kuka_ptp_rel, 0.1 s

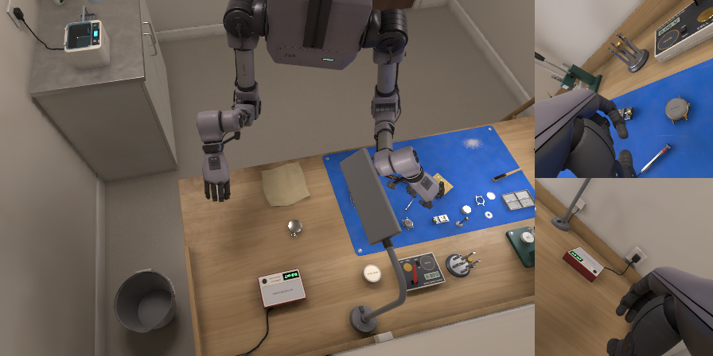R joints 6 -3 131 10 -87 -19, 484 -225 171, 26 0 -97, 91 34 24, 30, tips 15 24 124, 22 69 125, 5 69 125, -13 70 122, -33 71 109. L joints -6 15 114 -25 -97 49, 363 448 57, -20 17 -97, -55 -83 -3, 5, tips 16 -32 108, 22 -62 110, 5 -43 74, -11 -40 66, -27 -38 60. Torso joints 520. Base. Camera 965 -44 1178, -48 -4 -88, -13 99 2

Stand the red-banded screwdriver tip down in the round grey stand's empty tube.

R: PTP_REL {A1 0.03, A2 -0.14, A3 -0.04, A4 -0.08, A5 0.01, A6 -0.08}
R: GRIP(30.3)
L: PTP_REL {A1 0.54, A2 -1.47, A3 -2.19, A4 -3.11, A5 -0.33, A6 4.47}
L: GRIP(5.4)
